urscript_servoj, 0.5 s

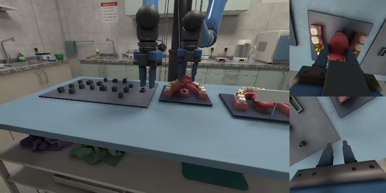R joints -10 42 51 0 -93 29, 660 -110 996, 1 0 -100, 33 94 1, 29. L joints -21 22 85 0 -107 21, 532 40 998, 0 0 -100, 0 -100 0, 48. Torso joints 822. Base. Camera 1148 -5 1151, -90 -21 -38, -23 97 0
servoj([-0.1791, 0.7277, 0.8980, 0.0027, -1.6193, 0.5140]) # right
rq_move(177) # right
servoj([-0.3713, 0.3845, 1.4836, -0.0024, -1.8680, 0.3678]) # left
rq_move(124) # left
set_torso([0.822])
set_base([0.000, 0.000, 0.0000])

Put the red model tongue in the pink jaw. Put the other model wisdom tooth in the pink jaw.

servoj([-0.1789, 0.7273, 0.8988, 0.0029, -1.6197, 0.5138]) # right
servoj([-0.3730, 0.3714, 1.3888, -0.0026, -1.7587, 0.3698]) # left
rq_move(151) # left
set_base([0.000, 0.000, -0.0001])
